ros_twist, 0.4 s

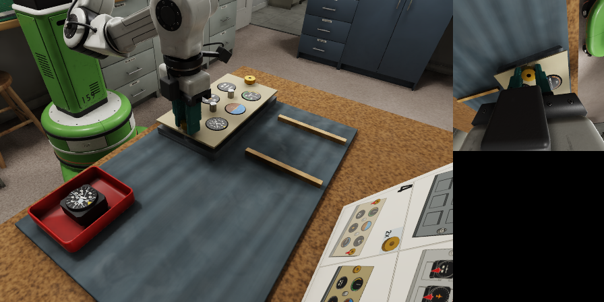R 732 -279 65, 0 0 -100, -97 24 0, 28. Camera 1037 -670 421, -35 66 -66, 87 50 4

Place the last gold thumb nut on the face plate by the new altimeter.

twist: {linear: {x: -0.001, y: 0.000, z: -0.001}, angular: {x: 0.00, y: 0.00, z: -1.31}}
gripper: {position: 0.022}
